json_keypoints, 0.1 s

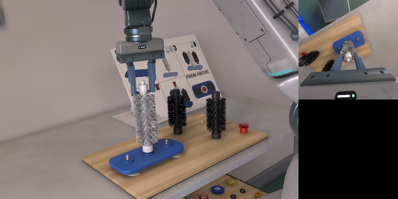R 525 102 212, 0 0 -100, 14 99 0, 37. Camera -234 418 434, 88 -38 -29, -42 -91 -7
{"arm": {"points": [525.3, 101.6, 332.5, 521.2, 73.6, 212.4, 529.2, 130.1, 212.5]}}

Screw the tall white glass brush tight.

{"arm": {"points": [524.8, 101.1, 332.4, 523.3, 72.7, 212.3, 525.9, 129.8, 212.4]}}
